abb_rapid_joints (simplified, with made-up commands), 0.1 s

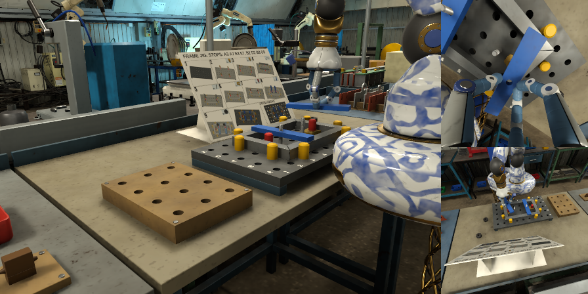R joints 35 18 -42 128 23 41 28, 169 -324 127, 4 2 -100, -53 -85 -4, 18, tips 0 -32 146, 8 8 142, -3 8 144. Torso joints 594. Base. Camera 432 638 298, 2 -96 -29, -100 -1 -2
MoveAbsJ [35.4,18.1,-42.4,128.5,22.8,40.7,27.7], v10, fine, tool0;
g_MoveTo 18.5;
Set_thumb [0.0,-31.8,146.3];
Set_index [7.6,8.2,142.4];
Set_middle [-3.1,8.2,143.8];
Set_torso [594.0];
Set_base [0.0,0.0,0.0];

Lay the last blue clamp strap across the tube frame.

MoveAbsJ [31.8,17.3,-43.1,129.4,23.2,40.4,34.8], v150, fine, tool0;
g_MoveTo 3.3;
Set_thumb [0.0,-7.6,136.4];
Set_index [-8.2,-4.7,130.5];
Set_middle [13.9,-10.7,126.8];
